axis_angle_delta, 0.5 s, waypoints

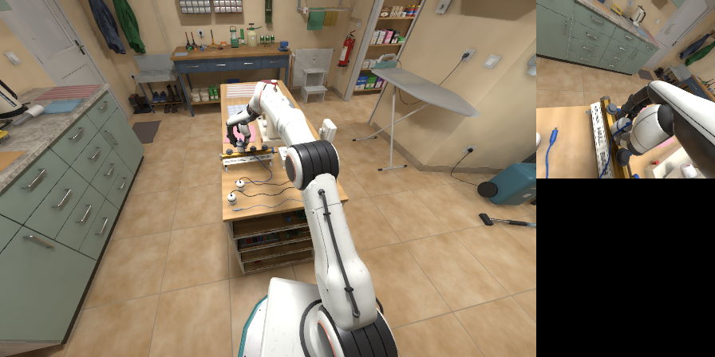R 729 423 141, 0 0 -100, 34 94 0, 29, tips 22 40 176, 35 89 178, 9 91 178, -14 61 79, -31 59 72. Camera 21 170 686, 67 10 -74, 16 -99 0

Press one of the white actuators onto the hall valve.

position: 0.0 0.0 0.0; rotation: -0.63 0.77 0.01 0.1; gripper: 6.1; thumb: -0.1 -1.5 0.0; index: -0.1 1.8 0.0; middle: -0.1 1.5 0.0; ring: 0.0 -0.3 1.1; little: 0.1 -0.3 1.2
